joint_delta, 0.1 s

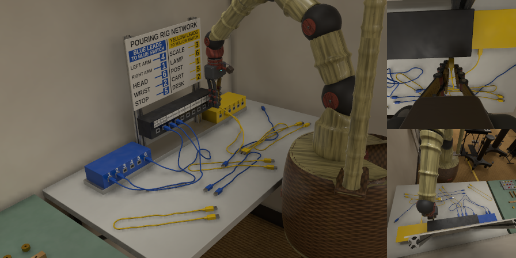R joints 31 28 26 78 0 48 -16, 589 -335 157, 0 0 -100, -27 -96 0, 14. Torso joints 252. Base. Camera -66 1212 864, 40 -80 -44, -90 -42 -6

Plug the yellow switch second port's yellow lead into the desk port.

R499503499496494502497494
